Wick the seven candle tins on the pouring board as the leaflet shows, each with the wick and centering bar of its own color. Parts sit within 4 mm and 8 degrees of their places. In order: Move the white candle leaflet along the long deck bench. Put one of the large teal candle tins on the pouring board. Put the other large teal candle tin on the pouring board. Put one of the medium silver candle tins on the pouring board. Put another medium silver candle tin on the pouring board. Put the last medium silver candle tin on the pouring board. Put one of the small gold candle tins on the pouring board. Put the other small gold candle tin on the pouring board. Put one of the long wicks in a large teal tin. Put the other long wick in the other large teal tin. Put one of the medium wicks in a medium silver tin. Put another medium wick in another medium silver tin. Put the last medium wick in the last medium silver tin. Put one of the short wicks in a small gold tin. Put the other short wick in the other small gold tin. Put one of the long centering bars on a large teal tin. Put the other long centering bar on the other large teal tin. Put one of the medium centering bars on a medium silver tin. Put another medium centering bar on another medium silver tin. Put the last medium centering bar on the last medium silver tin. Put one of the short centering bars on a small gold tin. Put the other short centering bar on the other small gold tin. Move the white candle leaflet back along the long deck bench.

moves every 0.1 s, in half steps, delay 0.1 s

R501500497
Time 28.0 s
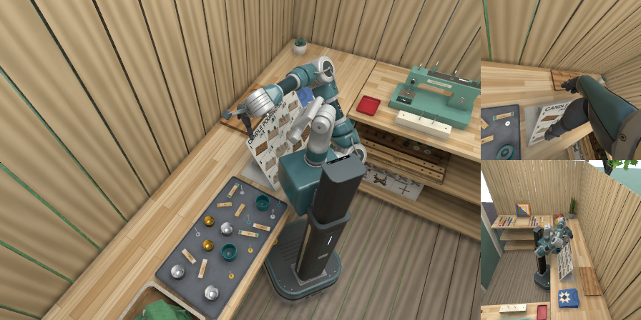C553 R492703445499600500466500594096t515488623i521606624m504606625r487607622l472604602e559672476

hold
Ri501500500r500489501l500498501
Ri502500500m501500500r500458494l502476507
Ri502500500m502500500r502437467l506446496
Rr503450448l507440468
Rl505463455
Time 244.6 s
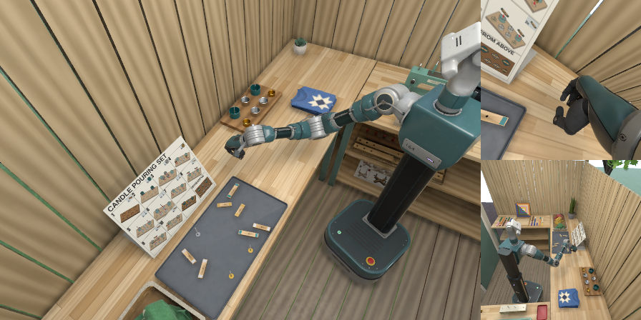C553 R476769461498600502420498560004t517533606i518561608m506543574r490541566l479539560e570748478

R490496385498494501500
R492498385498494501500
R492496385499494498500
R492496385499494498500
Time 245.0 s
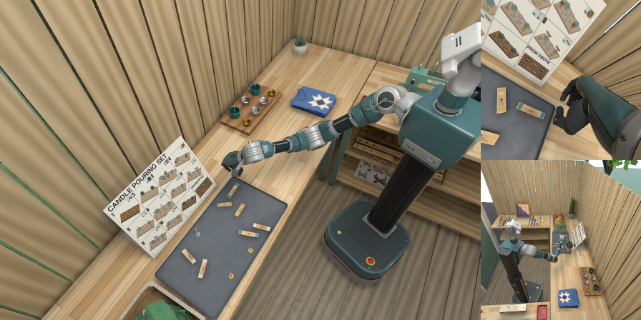C553 R473770437499600501418499557004t517533606i518561608m506543574r490541566l479539560e564747462

R490496385498494501500
R491498387
R492498395
R495496407
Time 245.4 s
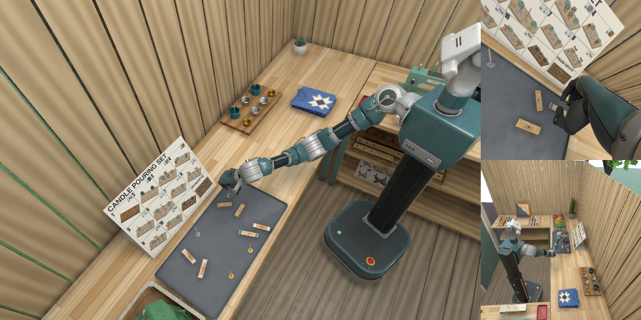C553 R471770414500600500416500554004t517533606i518561608m506543574r490541566l479539560e560743445

R497498430
R498498453
R500498478500500500500
hold
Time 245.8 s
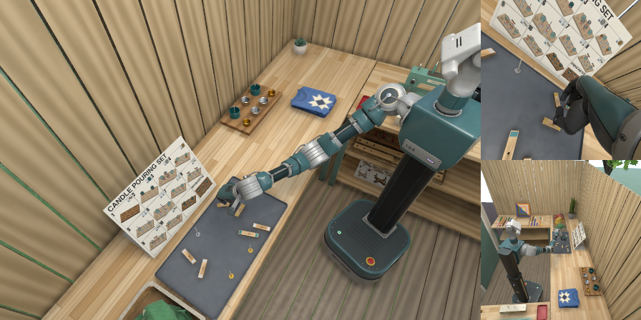C553 R469770399500600500416500554004t517533606i518561608m506543574r490541566l479539560e558738433

hold
hold
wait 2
R503498503
hold
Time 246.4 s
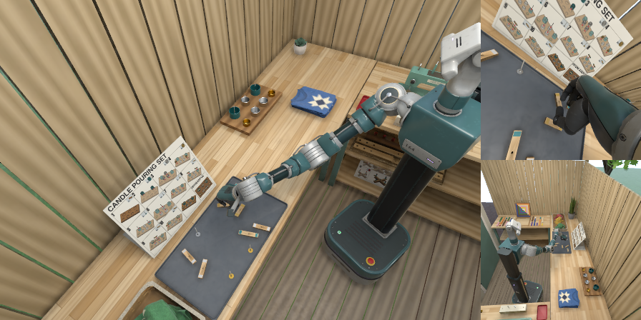C553 R469769398500600500416500554004t517533606i518561608m506543574r490541566l479539560e558737432

hold
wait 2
B506499500
B515497500
B527494501
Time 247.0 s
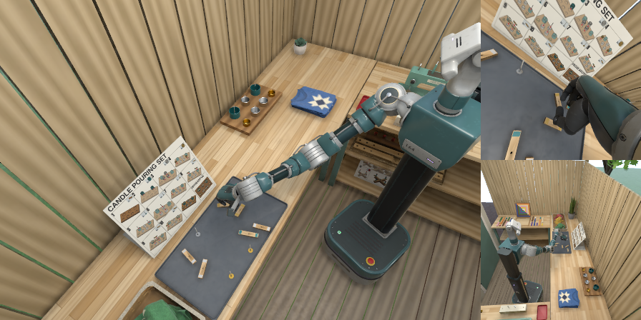C553 R469769398500600500416500554004t517533606i518561608m506543574r490541566l479539560e558737433

B536492501
B543491501
B547490501
B547490501
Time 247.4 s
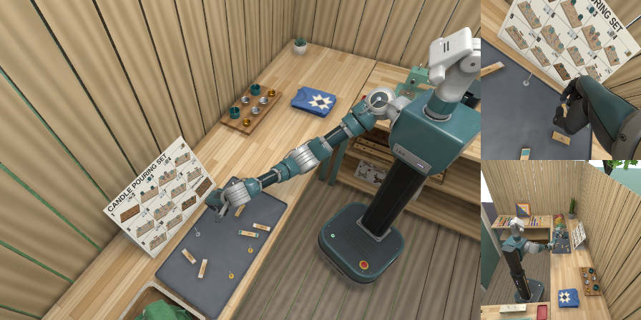C553 R457770392500600500415500553004t517533606i518561608m506543574r490541566l479539560e546737426

B545491501
B539492500
B531494500
B520496500
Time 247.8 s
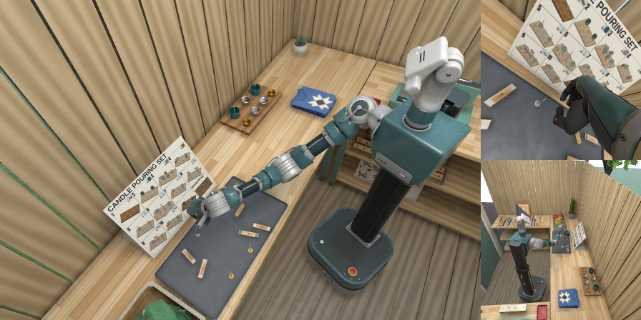C553 R438770382500600500415500553004t517533606i518561608m506543574r490541566l479539560e526737417

B509498500
hold
R505498502
hold
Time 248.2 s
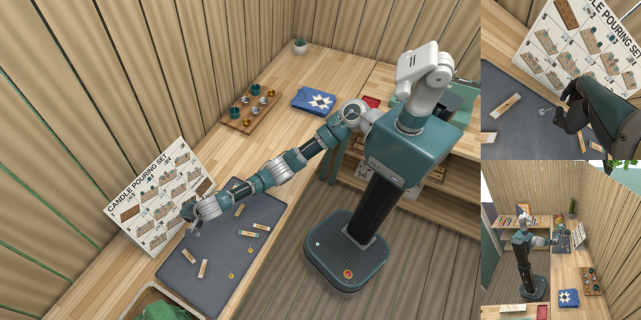C553 R435769381500600500415500553004t517533606i518561608m506543574r490541566l479539560e524738416

hold
hold
hold
hold
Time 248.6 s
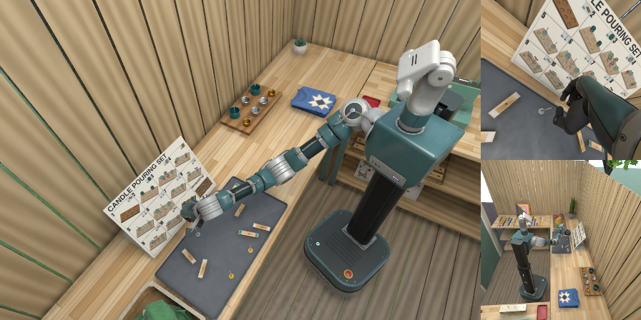C553 R435770381500600500415500553004t517533606i518561608m506543574r490541566l479539560e524737416

hold
hold
R504520500
R504544500
R504560500
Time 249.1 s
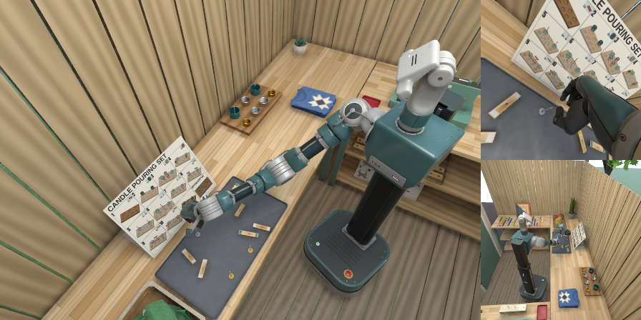C553 R435772381500600500415500553004t517533606i518561608m506543574r490541566l479539560e524737416

R504556499
R504546499
R504532499
R504516500
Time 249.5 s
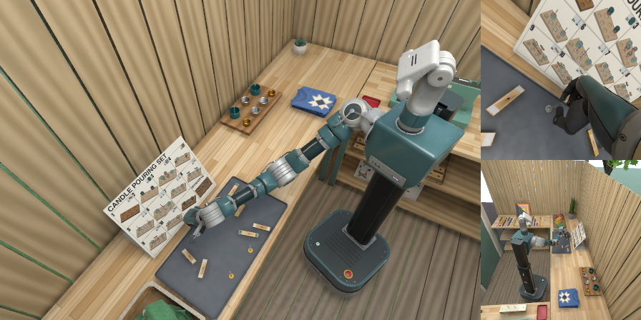C553 R435783381500600500415500553004t517533606i518561608m506543574r490541566l479539560e526740415

hold
hold
hold
Rt500504500i500495500
hold
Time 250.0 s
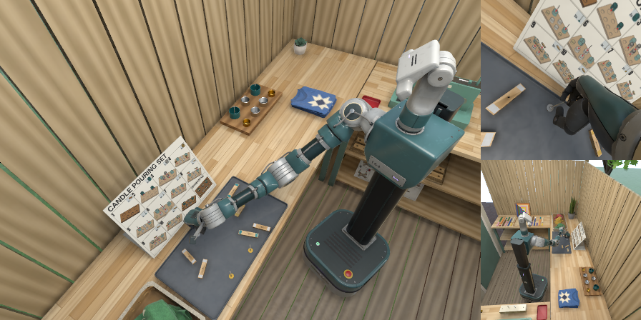C553 R435784381500600500415500553004t517533606i518561608m506543574r490541566l479539560e527740415

Ri500495500
Rt500502500i501495500
Ri501495500
Rt500502500i501495500
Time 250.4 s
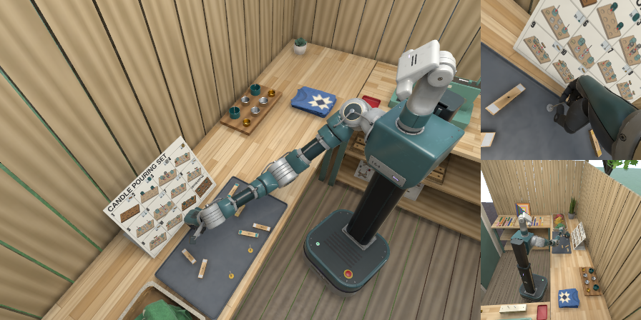C553 R435784381500600500415500553000t518537607i519554608m506543574r490541566l479539560e527740415

Rt500498500i500499500
Rt500499499i500499499m500501499r500500499l500500499
R502490499r500500498l500500498
R502474499t500502499i500498499m500500498
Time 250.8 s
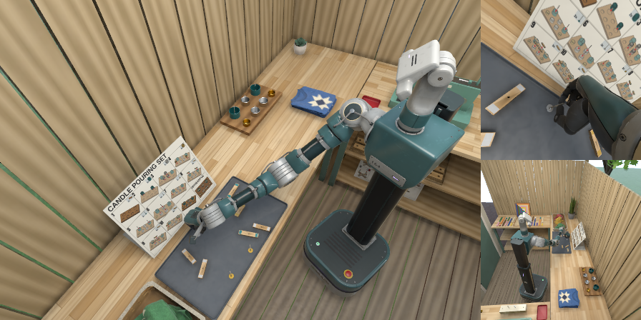C553 R435784381500600500415500553000t517536606i519553608m506543573r491541565l479539559e527740415

R503456501
R503446501
R503454501m500500499r499500499
R504474499
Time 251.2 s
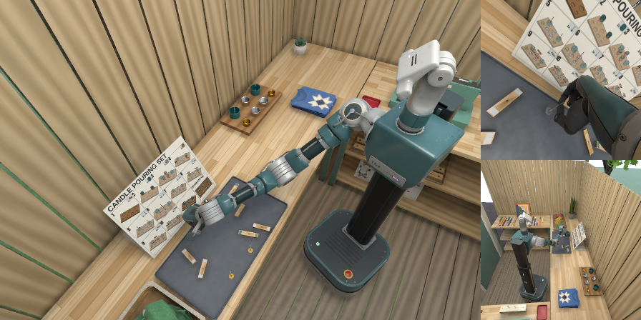C553 R435776381500600500415500553000t517537606i519552608m506543572r491540564l479539558e526739416

hold
hold
hold
R512494523
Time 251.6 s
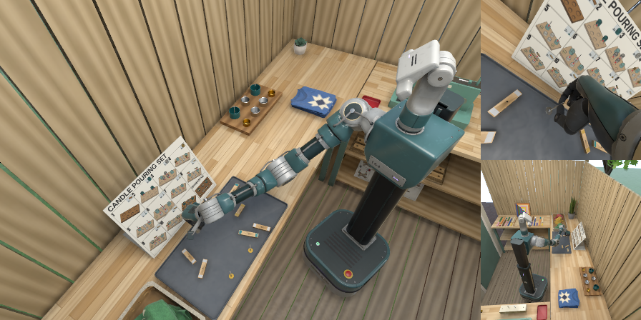C553 R435774381500600500415500553000t517537606i519552608m506543571r490540563l479539558e525739416

R522492549
R533492582
R541490598
R546488609e528540597
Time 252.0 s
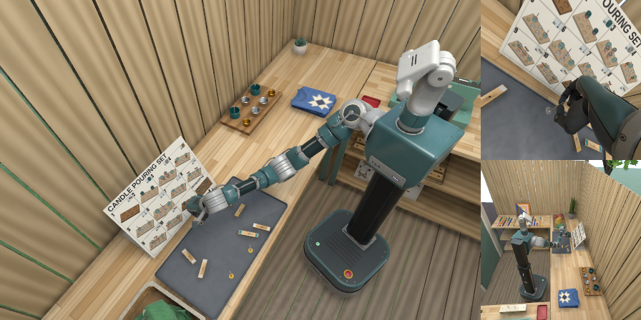C553 R440773392500600500415500553000t517537606i519552608m506543571r490540563l479539558e528744424

R546488611e529532600
R546488611503502501500
R546490611
R546488611
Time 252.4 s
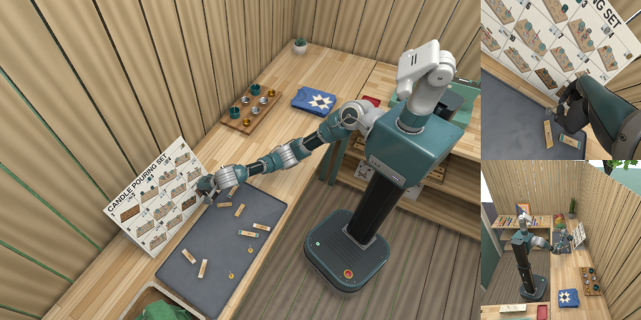C553 R449771414498600501416498554000t517537606i519552608m506543571r490540563l479539558e534752443

R547488613501500502500
R546488611
R546488611
R546488611503502501500
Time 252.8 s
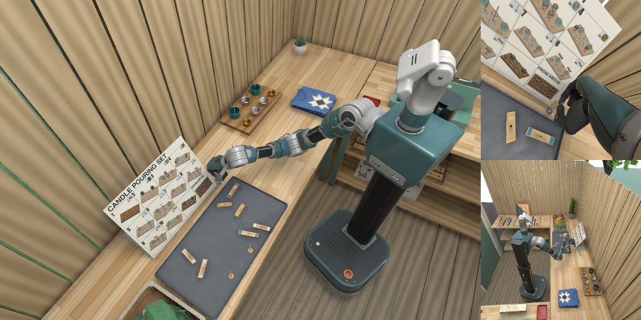C553 R458768437497600501415497553000t517537606i519552608m506543571r490540563l479539558e544755462

R548488610e559494578
R548488610e562492574
R546488611503500501500
R546488611
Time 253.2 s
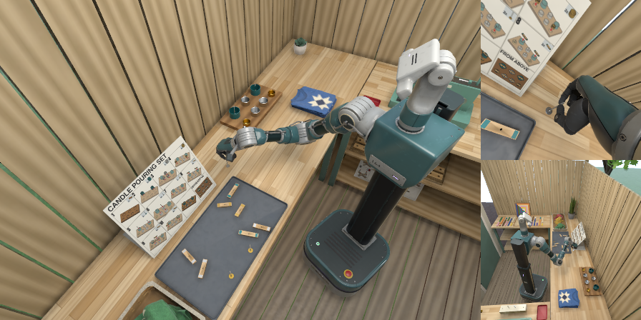C553 R467766459496600501416496554000t517537606i519552608m506543571r490540563l479539558e557754477

R548488610501502502500
R548488610501502502500
R548488610
R546486609503500501500
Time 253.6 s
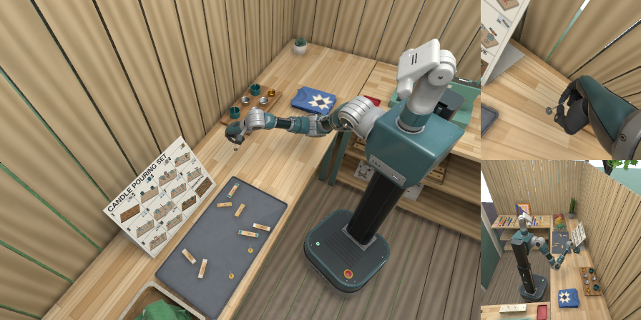C553 R477763484495600502416494554000t517537606i519552608m506543571r490540563l479539558e574754488

R546488609
R546488609503502503500e558486526
R548488608
R548488608
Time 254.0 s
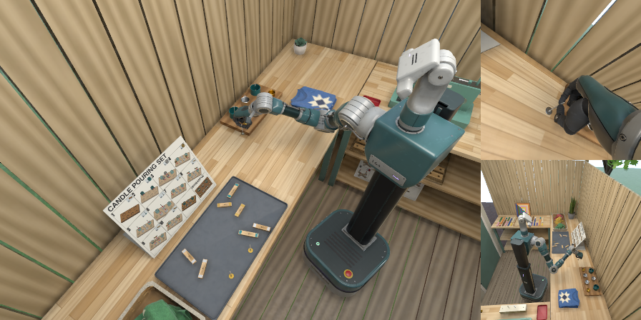C553 R485761503494600503416493554000t517537606i519552608m506543571r490540563l479539558e583752492

R548488608501500502500
R548488608
R548488608503500503500
R546488609
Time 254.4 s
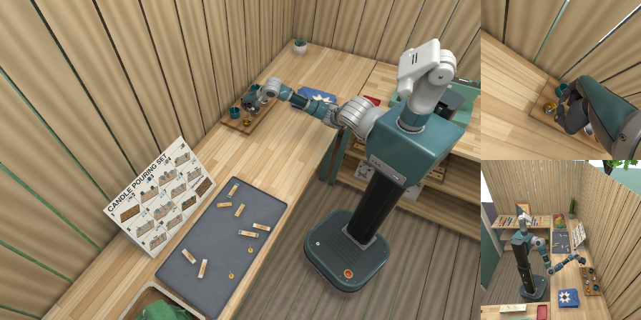C553 R495759526493600503416492554000t517537606i519552608m506543571r490540563l479539558e592749496

R545488607
R545488607501502502500
R547492606
R547502606
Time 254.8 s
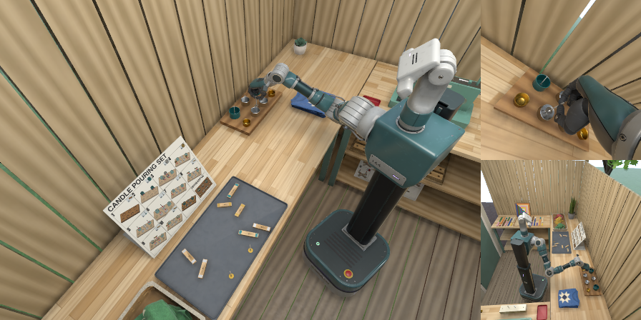C553 R504757548491600504416491554000t517537606i519552608m506543571r490540563l479539558e597745500

R543512603
R538532588
R529546568
R517550538
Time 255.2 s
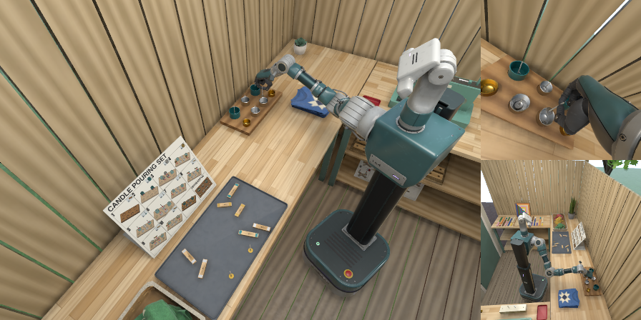C553 R512761568491600504416491554000t517537606i519552608m506543571r490540563l479539558e598740504

R508538514
R502522499
hold
hold
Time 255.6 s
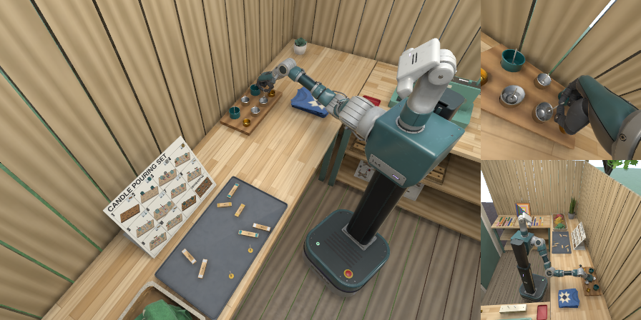C553 R513768572491600504417490554000t517537606i519552608m506543571r490540563l479539558e598741503

hold
hold
hold
R498498494
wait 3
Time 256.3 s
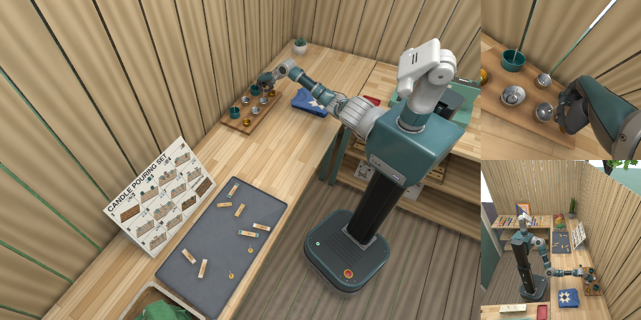C553 R513768572491600504417490554000t517537606i519552608m506543571r490540563l479539558e598741503

R498520494501500502500
R495540493
R498552494499500503500
R499546496
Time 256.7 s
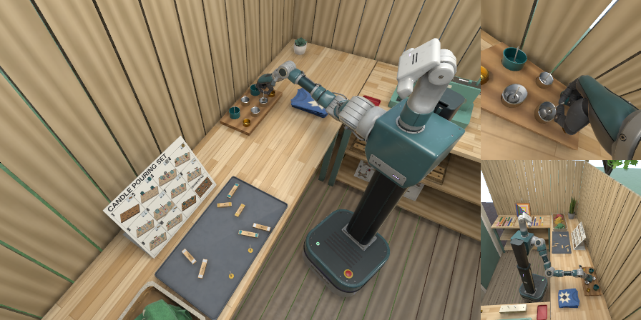C553 R513772571491599504417490554000t517537606i519552608m506543571r490540563l479539558e598743501

R500538496
R499524496t500501500
R501510497
R501502497t500499500i500501500
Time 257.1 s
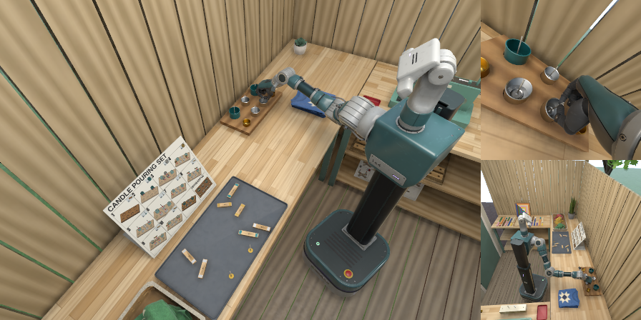C553 R512780571490599504417489554000t517537606i519552608m506543571r490540563l479539558e597745499

Rt500498500i500502500
Rt500497500i500503500
Rt500497500i499503500
Rt500494501i499508500m500500501r500500501l500500501
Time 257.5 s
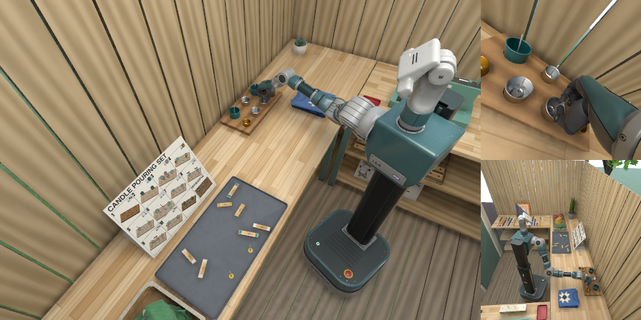C553 R513780571490599504417489554000t517535606i519554608m506543571r490540563l479539558e597745499

Rt500497500m500500502r500500502
Rt501500500m500500502
Rm500500502l500500501
Rt500501500r500500501
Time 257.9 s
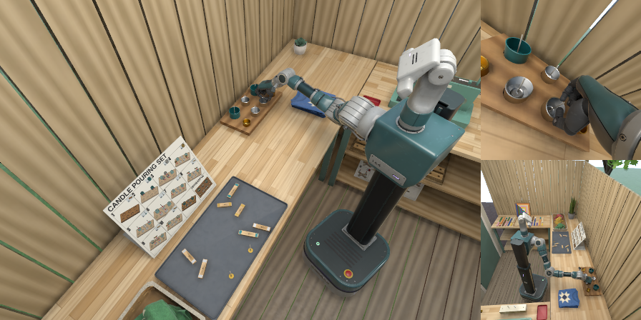C553 R513780571490599504417489554006t518532606i518561608m506543573r490540565l478539559e597745499

hold
Rl501500500
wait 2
R498478484
R497460465t500501500i500499500
R491456430500498500500
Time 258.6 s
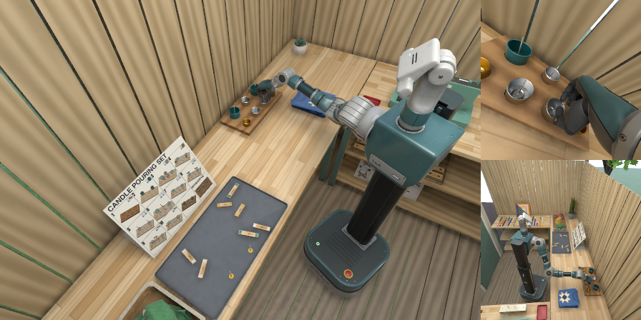C553 R512778569490599504417489554005t517532606i518562608m506543574r490540566l479539559e598745499

R488468401499494498500
R485482381499490498500
R485490377499486498500
R487494376499480498500
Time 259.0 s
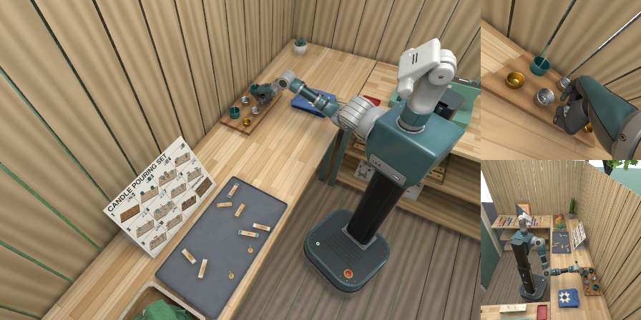C553 R510772550490599504414489551004t518533606i518561608m506543574r490540566l479539559e603749494

R485494377499476498500
R485494377499474498500
R485494377499474498500
R485496377499474496500
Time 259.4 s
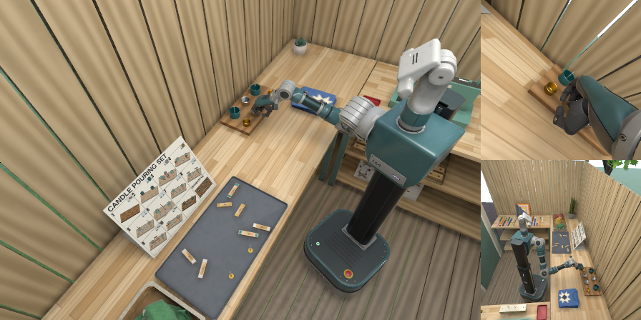C553 R508771526491600503407490536004t518533606i518561608m506543574r490540566l479539559e608753488

R485496377499474496500
R485494377499474498500
R487494376499474498500
R486492379499474498500
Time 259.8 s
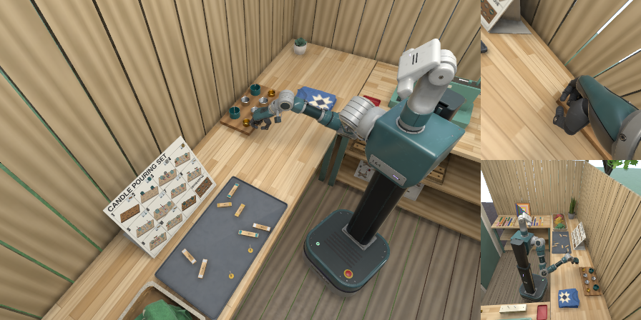C553 R505770501492600502402492519004t518533606i518561608m506543574r490540566l479539559e609755485

R486494379499474496500
R486494379499474498500
R486494379499476498500
R488492378501476497500
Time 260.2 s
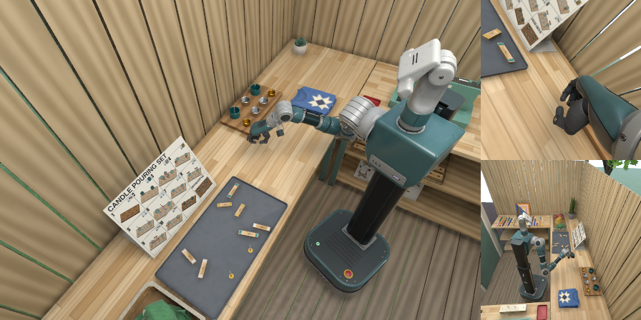C553 R502769477494600501400494502004t518533606i518561608m506543574r490540566l479539559e605758483

R487492376501474497500
R488494378499474498500
R486494379499474496500
R486494379499474496500
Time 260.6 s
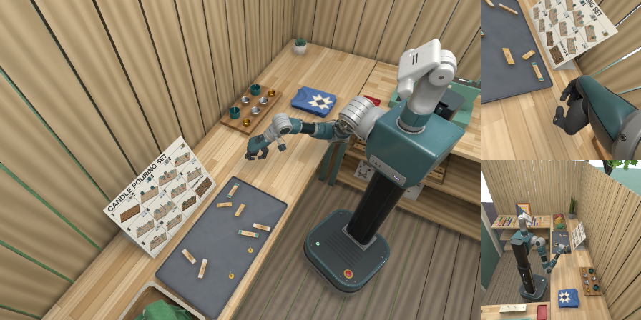C553 R500768452495600501401495484004t518533606i518561608m506543574r490540566l479539559e596760481

R488494378499474498500
R490494377499476498500
R488492378499476498500
R488492378499474498500
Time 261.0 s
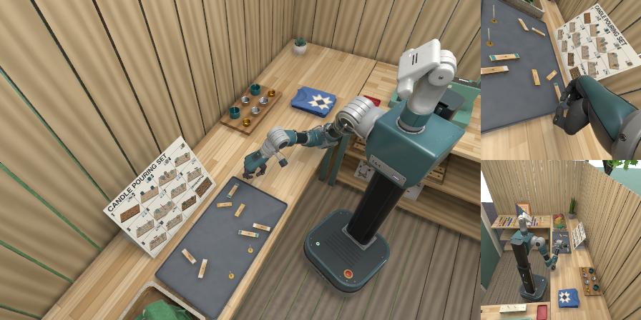C553 R497767428497600501405498467004t518533606i518561608m506543574r490540566l479539559e581762477

R488494378499474498500
R490492377499474498500
R490492377499476498500
R490492379499480498500
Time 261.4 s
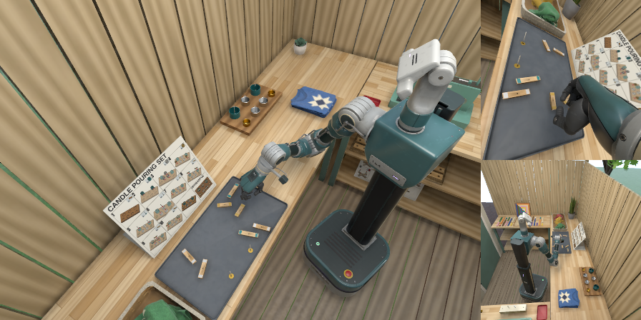C553 R494766403499600501413499451004t518533606i518561608m506543574r490540566l479539559e565763467

R490492379497484499500
R492492378497488499500
R491496381498492501500
R492504389
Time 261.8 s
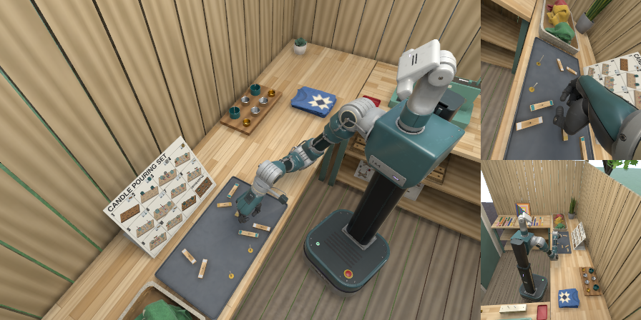C553 R492765379500600500418501442004t518533606i518561608m506543574r490540566l479539559e552763450

R494514403
R497522434
R499526466
R502518488
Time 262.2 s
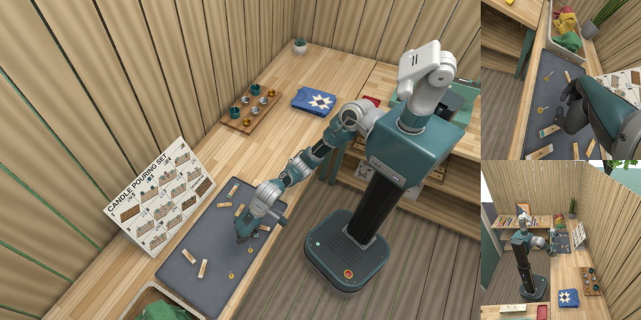C553 R490769362500600501419500442004t518533606i518561608m506543574r490540566l479539559e548762436

hold
R502500499500500500500
R503498501
hold
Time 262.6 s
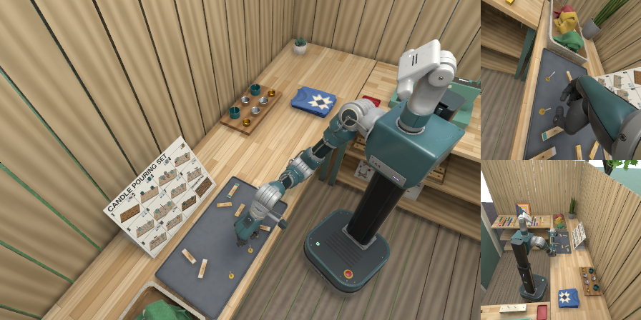C553 R490770361500600500419500442004t518533606i518561608m506543574r490540566l479539559e549762435

hold
hold
hold
R505500502
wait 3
